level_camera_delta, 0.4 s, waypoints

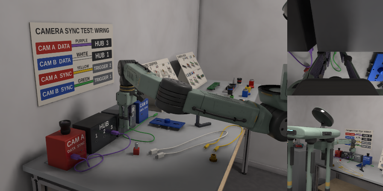R -75 406 1093, -3 100 1, 46 0 89, 28. Base. Camera 1330, 0 25 97, 100 0 0

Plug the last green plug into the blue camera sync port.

R535453536499526499500 B500500500
